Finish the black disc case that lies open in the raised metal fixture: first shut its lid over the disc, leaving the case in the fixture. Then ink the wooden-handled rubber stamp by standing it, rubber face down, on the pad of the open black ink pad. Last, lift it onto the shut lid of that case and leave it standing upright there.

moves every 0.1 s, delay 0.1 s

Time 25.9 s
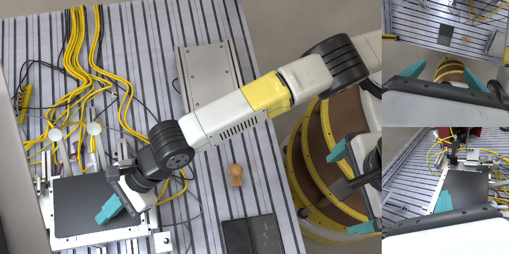C569 R452719282439567457442500582000e572665350 L567663288501600500483500599110e651615304

R502502501
R502503501
R502504501
Re499506495
R501505502500501499500
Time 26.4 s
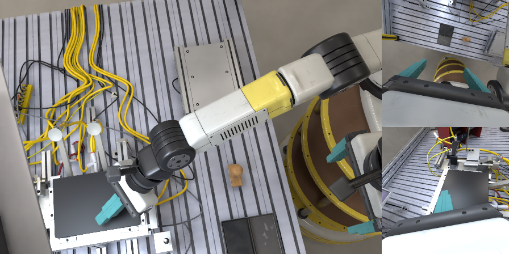C569 R452719282439567457442500582000e572665350 L567663288501600500483500599110e651615304

hold
hold
R502502501
R503499502
R504494503
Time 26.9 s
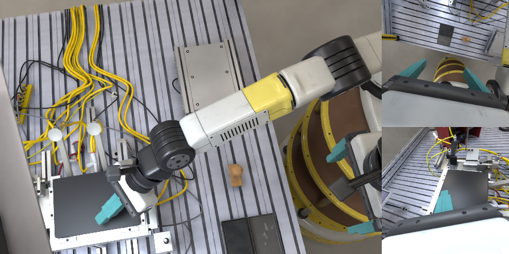C569 R452719282439567457443500582000e573665349 L567663288501600500483500599110e651615304

R505490504
R506487506
R508488508
R507491507
